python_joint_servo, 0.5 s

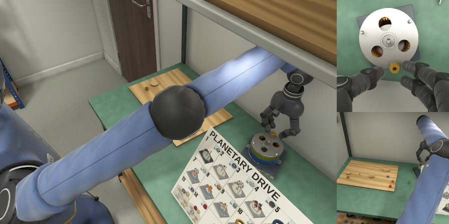R joints 132 21 -147 59 -79 52 16, 942 -401 116, 0 0 -100, -13 99 0, 28, tips 0 -26 176, 15 25 178, -15 24 178. Torso joints 341. Base. Camera 293 -747 844, 34 62 -71, 87 -49 -2
arm.servo_j([2.303, 0.360, -2.573, 1.028, -1.387, 0.909, 0.272])
arm.gripper.move(0.028)
arm.move_thumb(0.000, -0.026, 0.176)
arm.move_index(0.015, 0.025, 0.178)
arm.move_middle(-0.015, 0.024, 0.178)
torso.move(0.341)
base.move(0.000, 0.000, 0.000)

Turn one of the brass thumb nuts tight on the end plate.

arm.servo_j([2.312, 0.355, -2.580, 1.047, -1.367, 0.914, -0.691])
arm.move_middle(-0.015, 0.025, 0.178)
